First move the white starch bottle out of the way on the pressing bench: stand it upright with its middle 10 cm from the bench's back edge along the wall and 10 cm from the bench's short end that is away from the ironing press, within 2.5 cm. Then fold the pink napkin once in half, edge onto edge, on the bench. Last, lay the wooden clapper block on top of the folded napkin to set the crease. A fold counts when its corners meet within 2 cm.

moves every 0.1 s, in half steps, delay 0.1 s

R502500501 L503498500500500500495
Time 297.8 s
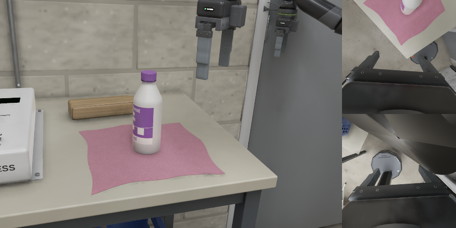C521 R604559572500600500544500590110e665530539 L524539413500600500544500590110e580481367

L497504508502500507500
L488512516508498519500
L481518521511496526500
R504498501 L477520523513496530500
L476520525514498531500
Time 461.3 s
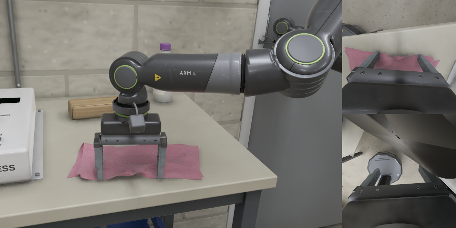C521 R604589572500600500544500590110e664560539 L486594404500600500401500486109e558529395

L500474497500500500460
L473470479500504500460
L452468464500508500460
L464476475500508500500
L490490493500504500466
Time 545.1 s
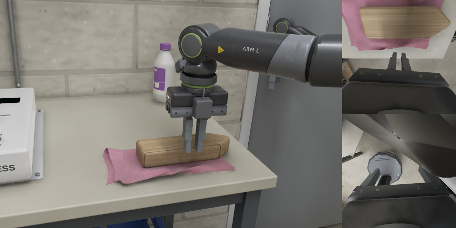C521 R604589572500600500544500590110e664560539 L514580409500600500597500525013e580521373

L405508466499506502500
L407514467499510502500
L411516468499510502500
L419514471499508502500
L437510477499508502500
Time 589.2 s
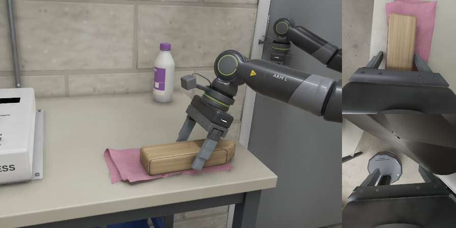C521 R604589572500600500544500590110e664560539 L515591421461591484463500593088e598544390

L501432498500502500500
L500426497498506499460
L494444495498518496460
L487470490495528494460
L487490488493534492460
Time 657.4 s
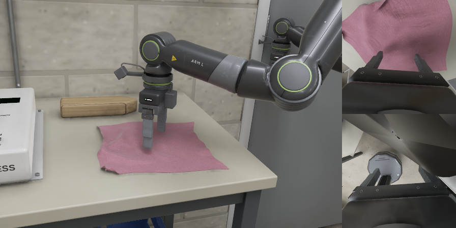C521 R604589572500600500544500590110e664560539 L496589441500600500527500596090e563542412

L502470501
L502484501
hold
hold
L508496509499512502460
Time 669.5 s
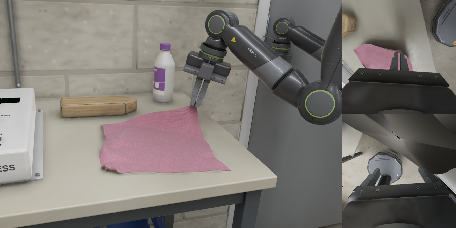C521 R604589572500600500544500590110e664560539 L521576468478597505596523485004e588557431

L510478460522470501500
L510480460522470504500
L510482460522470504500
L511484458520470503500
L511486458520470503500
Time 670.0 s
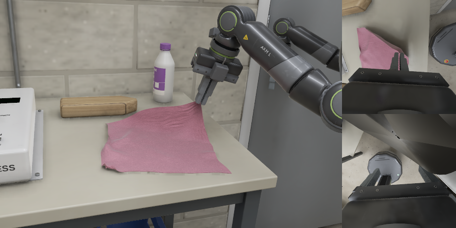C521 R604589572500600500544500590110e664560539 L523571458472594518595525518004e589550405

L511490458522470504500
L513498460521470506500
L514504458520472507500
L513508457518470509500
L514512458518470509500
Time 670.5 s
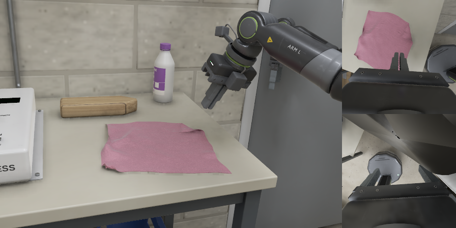C521 R604589572500600500544500590110e664560539 L526570446461588527585523548004e598536380

L514516458518470509500
L514516458517470510500
L513514462516474509500
L511512468512478507500
L506506482506488505500
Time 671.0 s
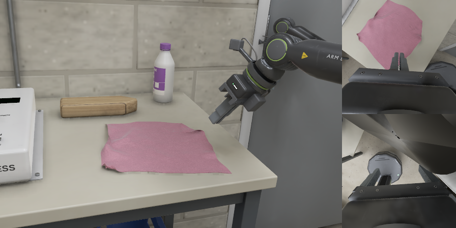C521 R604589572500600500544500590110e664560539 L530574434446580528566519573004e613525370

hold
hold
L502498501500500500500
L502500504500502500525
L498502513498514499500
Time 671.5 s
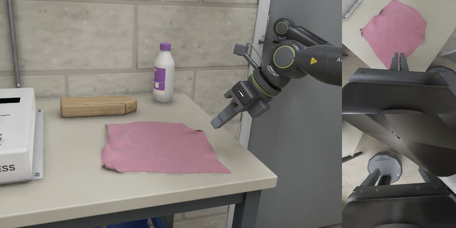C521 R604589572500600500544500590110e664560539 L530575432443578527561518577004e616523369

L491502526497526498500
L487504530497534498500
L487504533497536498500
L490504533497538498500
L490504533497538498500
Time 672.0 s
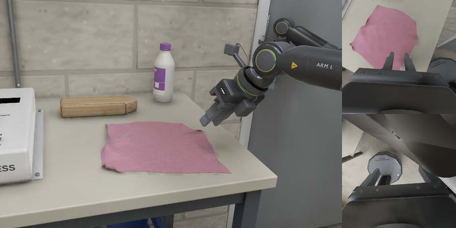C521 R604589572500600500544500590110e664560539 L527576439454580539580518557029e609526370

L489504532495538496500
L490504530495536496500
L490506530497536498500
L491506528497538498500
L491506528498538496500
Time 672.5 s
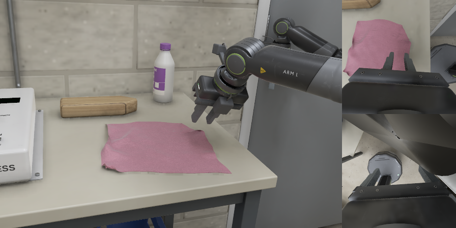C521 R604589572500600500544500590110e664560539 L523579447473582550596517524029e598531376

L491506526498538496500
L491506526498538496500
L491506526498536496500
L492508524498536496500
L491508521498536496500
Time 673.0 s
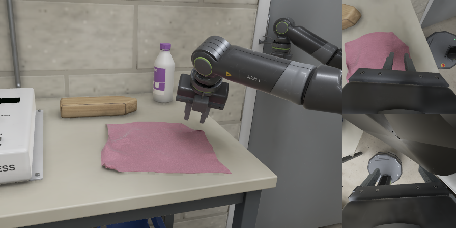C521 R604589572500600500544500590110e664560539 L520581454496584554599513489029e586537385

L491508521498538496500
L490508520498538496500
L491508518498536496500
L492508517499536494500
L492508517498536493500
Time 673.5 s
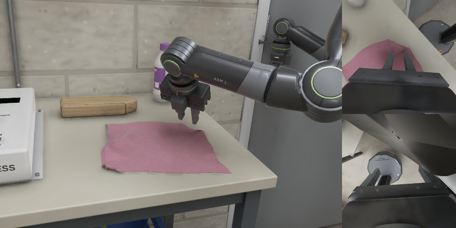C521 R604589572500600500544500590110e664560539 L517584460519584551589508454029e574542399

L491510518498536493500
L491514518499536494500
L494518518499534494500
L502524514499526492500
L509528512499514492500
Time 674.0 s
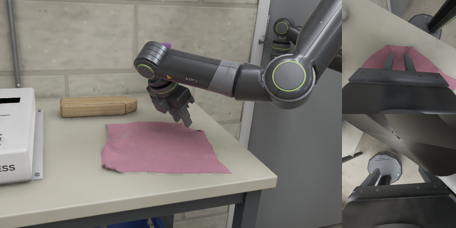C521 R604589572500600500544500590110e664560539 L514588465540582541569502428029e562543415

L508518506
L503504502500500500500
L502498501500500500500
L502498501
L502500501
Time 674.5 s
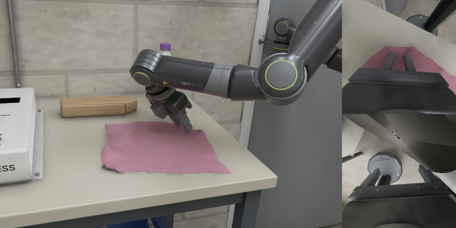C521 R604589572500600500544500590110e664560539 L515592466545581539566500425029e560543420

L500504500
L500508500
L502506501
L502502501
hold
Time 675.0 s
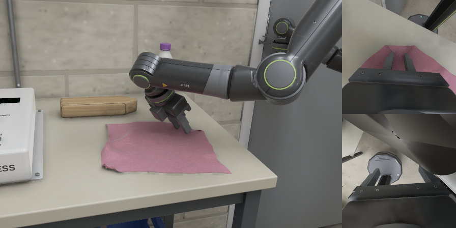C521 R604589572500600500544500590110e664560539 L515593466544581539566500425029e560543421

L503498500500500500490
L503498500500500500490
L503498500500500500490
hold
L502498501500500500490
L503498502499500502491
L503498502499500502491
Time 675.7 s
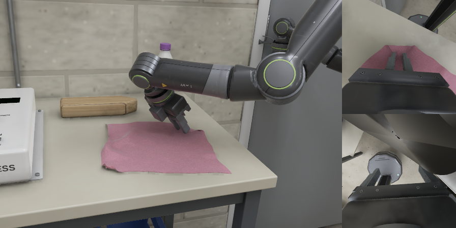C521 R604589572500600500544500590110e664560539 L514593466545581539566500425019e559543421

L503498500500500500481
hold
hold
hold
hold
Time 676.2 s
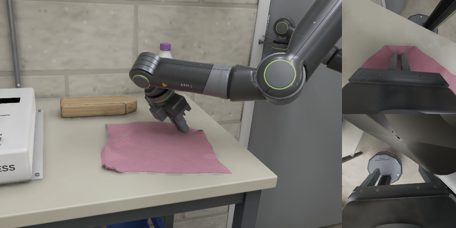C521 R604589572500600500544500590110e664560539 L515593466544581539566500425004e559543421

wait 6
L503500502
hold
hold
L504486501500492503500
L507474500501486506500
L507468498500482507500
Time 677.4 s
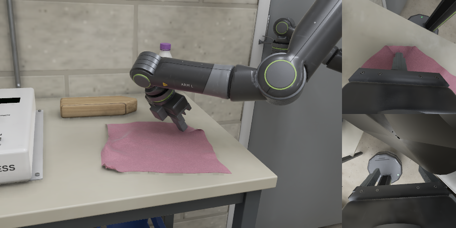C521 R604589572500600500544500590110e664560539 L515592466543581540568500426000e560543420

L507466498498480509500
L506470499500484507500
L504476501499488504500
L504484501499492502500
hold
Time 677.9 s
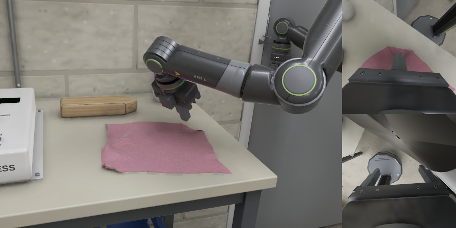C521 R604589572500600500544500590110e664560539 L516585465531584545578504438000e566544411

hold
hold
L500504500491506508540
L498508499482510517540
L499510502477512520540
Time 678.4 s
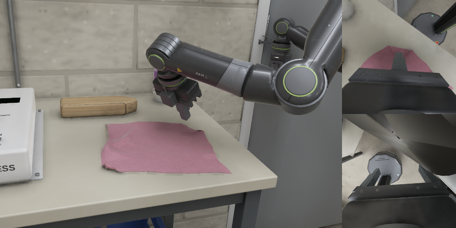C521 R604589572500600500544500590110e664560539 L515585465528587540577505436000e566544412

L497512500474512521540
L497510500473514522540
L497512498473514522537
L497516498474512521500
L498522499475512519500
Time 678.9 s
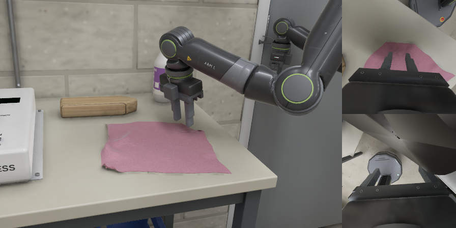C521 R604589572500600500544500590110e664560539 L514589465513598515568502426043e570549421

L500526500485508514500
L500528500494502505500
L501518498
hold
hold
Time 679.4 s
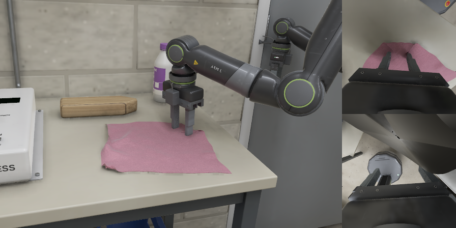C521 R604589572500600500544500590110e664560539 L514595465506600505564500423044e574552428

hold
L503498500500500500491
hold
hold
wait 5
L502498501499500502490
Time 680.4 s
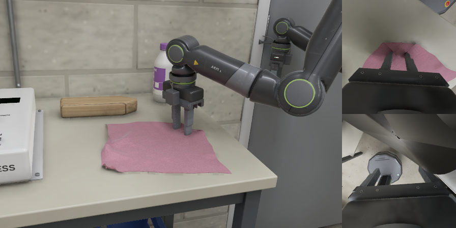C521 R604589572500600500544500590110e664560539 L514595465506600505564500423035e574552428

L502498501499500502490
L503498500500500500490
L503498500500500500490
L503498500500500500493
L502498501500500500492
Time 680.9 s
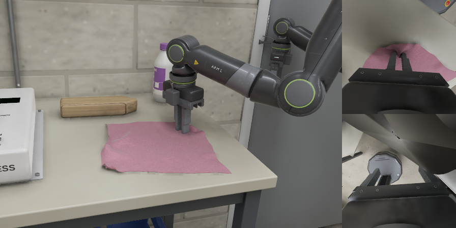C521 R604589572500600500544500590110e664560539 L514594465505600504564500423015e574553428

hold
hold
hold
L503498500502500501497
hold
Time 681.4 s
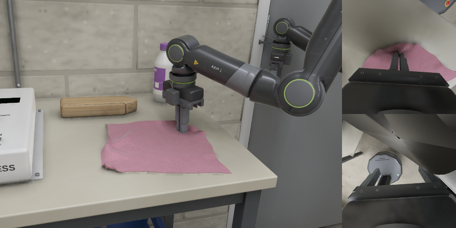C521 R604589572500600500544500590110e664560539 L514594465505600504564500423002e574552428

L501500498500500500505
hold
L502498501
hold
hold
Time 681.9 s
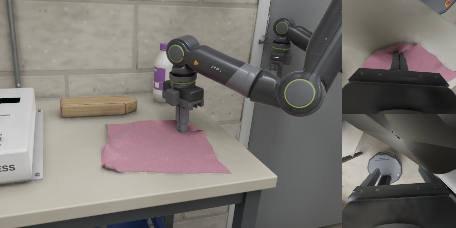C521 R604589572500600500544500590110e664560539 L514594465505600505564500424004e574552428

L503498500500500500497
hold
hold
L504484498503492500509
L507468498507484498500
L507460498510480497500
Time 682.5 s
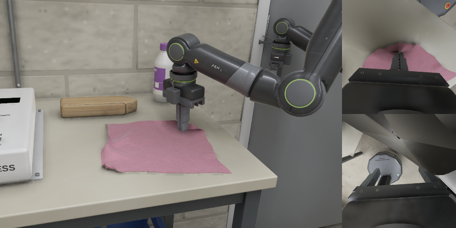C521 R604589572500600500544500590110e664560539 L514592465506600506568501426002e574552427

L506458499508480499500
L506462499508482499500
L506470499507484498500
L503482500504490498500
hold
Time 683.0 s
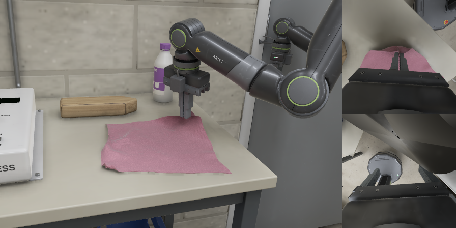C521 R604589572500600500544500590110e664560539 L515583464506599515579504439003e572550420

hold
hold
hold
L509490492504488501500
L515482481507474500500
L518478473509468502500
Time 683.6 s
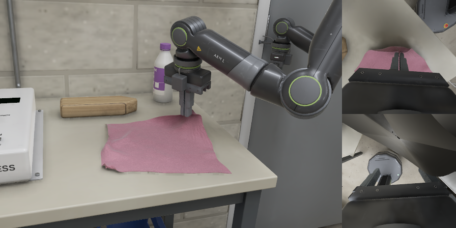C521 R604589573500600500544500590110e664560539 L516581463504598517583506445003e572549418

L517478475510468503500
L517480475510468503500
L515480474512468501500
L515482474512468501500
L518484473510468503500
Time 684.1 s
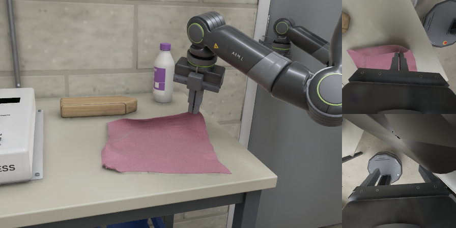C521 R604589572500600500544500590110e664560539 L520576456496596527596512474003e578545401

L518488473510468503500
L516490472512468504500
L516492472512468504500
L516494469512468504500
L516496469512468504500
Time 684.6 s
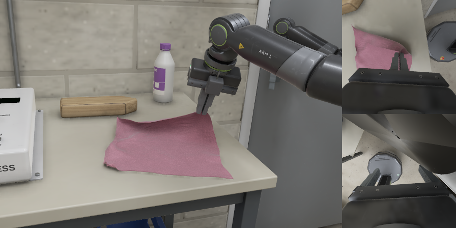C521 R604589572500600500544500590110e664560539 L524574448483592534599516506003e587536383

L515498471512468507500
L515500471512470507500
L516504469512470507500
L515506466510468507500
L514508468510468507500
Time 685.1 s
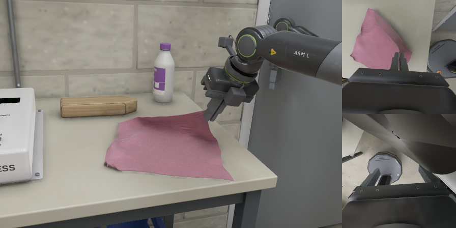C521 R604589572500600500544500590110e664560539 L527574439467587537591519537003e598524370

L514510468510468507500
L517512468510468507500
L515512466510468507500
L514514468510468507500
L512514471507472508500
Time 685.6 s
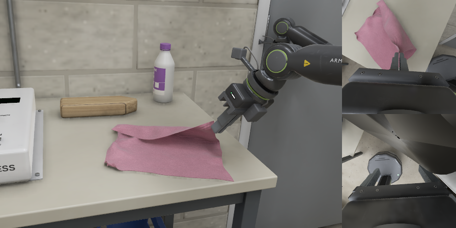C521 R604589572500600500544500590110e664560539 L531578430450581532574520565003e611519365

L511512476505476506500
L508508486503486502500
hold
hold
hold
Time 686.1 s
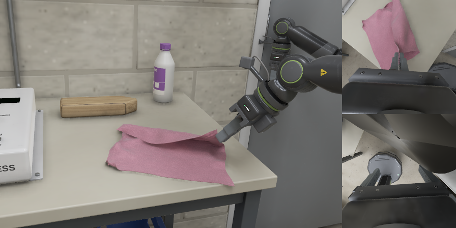C521 R604589572500600500544500590110e664560539 L533580425444578527563519575003e619519366

hold
hold
L499508494497504490500
L495518486494508478500
L493522482493510472500
L495522481493512472500
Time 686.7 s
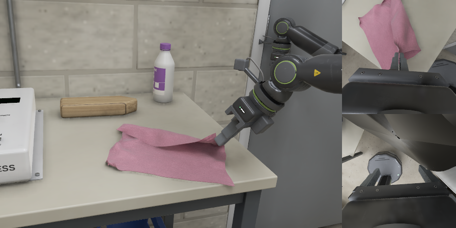C521 R604589572500600500544500590110e664560539 L532582424451583527566516573003e614518365

L496524479493512472500
L497524480495510474500
L498526486497508480500
L497526490498506489500
L498524493499502494500
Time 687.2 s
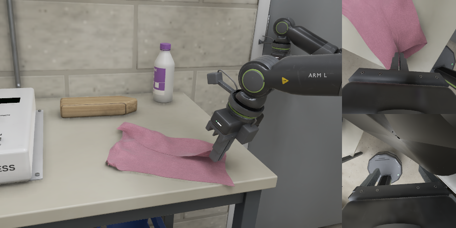C521 R604589572500600500544500590110e664560539 L530590419475593527576501566003e603519366

L499522494
L502512497
hold
hold
hold
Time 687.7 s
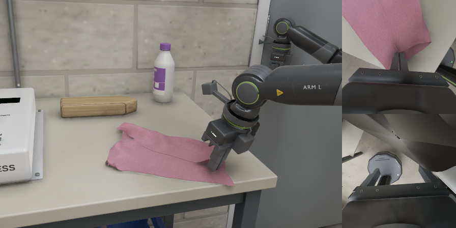C521 R604589572500600500544500590110e664560539 L530594417478594527576499565003e603522368

L503504500
L500502507497496500500
L495502524497492500500
L489502537500488500500
L487502543500486500500
L487502543500486500500
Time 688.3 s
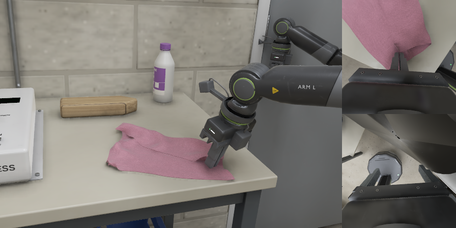C521 R604589572500600500544500590110e664560539 L528594422477594525573500569003e602527371

L487502543500486500500
L487502543500486500500
L489502542502486501500
L488502539502486501500
L489502537500488500500
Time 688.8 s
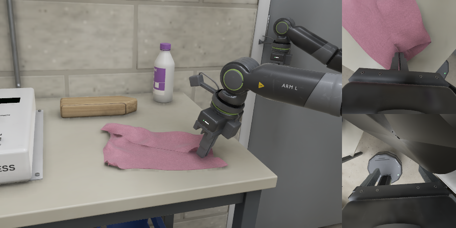C521 R604589572500600500544500590110e664560539 L524594433474594522564500577003e600538382

L491502528500490500500
hold
hold
L503502500
hold
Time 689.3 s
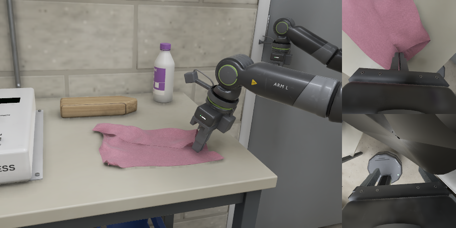C521 R604589572500600500544500590110e664560539 L522594438473594520558499581003e599543389

L504492498
L508474496
L516460492
L526460485500498503500
L534472478
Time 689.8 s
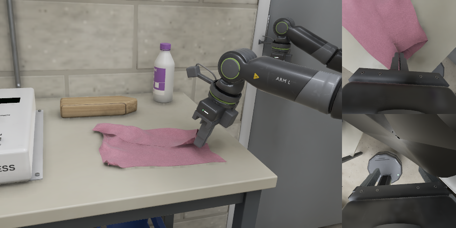C521 R604589572500600500544500590110e664560539 L523589438472594520558499581003e599540385

L538486476500496503500
L537500478503496502500
L534510478503494502500
L529514482500494503500
L524518488499494502500
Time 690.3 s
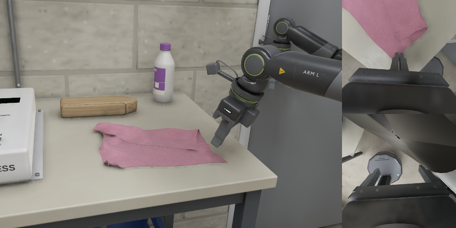C521 R604589572500600500544500590110e664560539 L533587431469593521555500584003e607532375

L515516494500496500500
L507508498
hold
hold
hold
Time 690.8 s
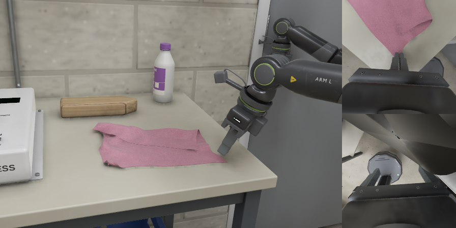C521 R604589572500600500544500590110e664560539 L536590429468593520553500585003e612532376

L492478504498496496526
L478458509496492492500
L458446516494486488500
L440442522492478487500
L427456527494472491500
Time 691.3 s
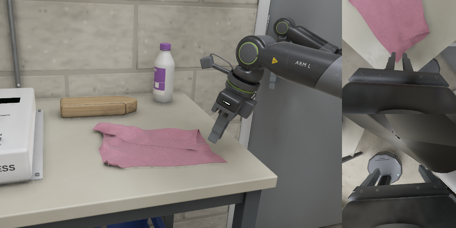C521 R604589572500600500544500590110e664560539 L529581432473595514545499589026e602532376

L417476530496466495500
L414490530498464499500
L414494530500466500500
L413498529500466500500
L413500529499464502500
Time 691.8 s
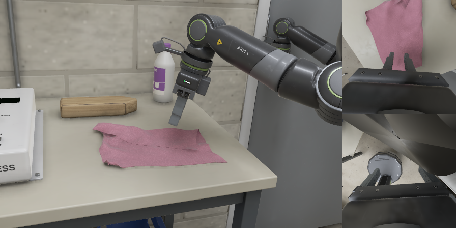C521 R604589572500600500544500590110e664560539 L505577439475597504515499599029e578540393

L414500530499464502500
L414498530499466502500
L414498530500466500500
L414498530500464500500
L413498529499464502500
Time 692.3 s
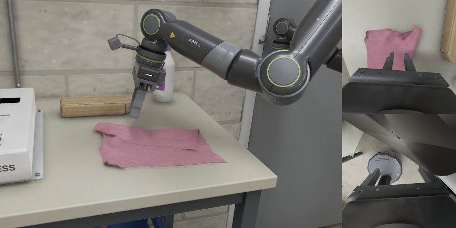C521 R604589572500600500544500590110e664560539 L480577447476597495480500598029e559541415

L414502528500466503500
L422516526500474503500
L433526522499482502500
L454530515499490502500
L474528508
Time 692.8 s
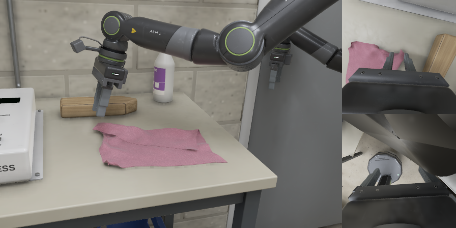C521 R604589572500600500544500590110e665560539 L458581454478597489457500590029e541530436

L490518503500498503500
hold
hold
hold
L503510500
